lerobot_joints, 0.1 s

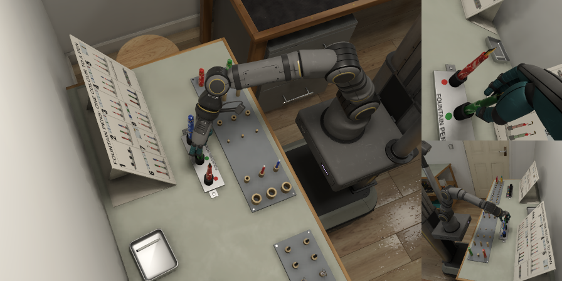R joints 5 22 -12 83 41 59 -72, 559 -23 955, 1 0 -100, 76 65 1, 21, tips 13 22 105, 18 56 105, 3 57 106. Torso joints 432. Base. Camera 776 476 2148, -19 -39 -90, -92 38 3
{"j1.pos": 4.6, "j2.pos": 21.8, "j3.pos": -11.8, "j4.pos": 82.5, "j5.pos": 41.0, "j6.pos": 59.1, "j7.pos": -71.7, "grip.pos": 27, "thumb_x.pos": 13.1, "thumb_y.pos": 22.4, "thumb_z.pos": 104.7, "index_x.pos": 17.6, "index_y.pos": 56.3, "index_z.pos": 105.4, "middle_x.pos": 3.0, "middle_y.pos": 56.6, "middle_z.pos": 105.7, "t1.pos": 432.1, "forward.pos": 0.0, "left.pos": 0.0, "turn_left.pos": 0.0}

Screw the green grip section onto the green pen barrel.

{"j1.pos": 4.6, "j2.pos": 21.8, "j3.pos": -11.8, "j4.pos": 82.6, "j5.pos": 41.0, "j6.pos": 59.0, "j7.pos": -71.7, "grip.pos": 19, "thumb_x.pos": 13.1, "thumb_y.pos": 26.4, "thumb_z.pos": 104.7, "index_x.pos": 17.6, "index_y.pos": 52.9, "index_z.pos": 105.4, "middle_x.pos": 3.0, "middle_y.pos": 52.1, "middle_z.pos": 105.7, "t1.pos": 432.1, "forward.pos": 0.1, "left.pos": 0.0, "turn_left.pos": 0.0}
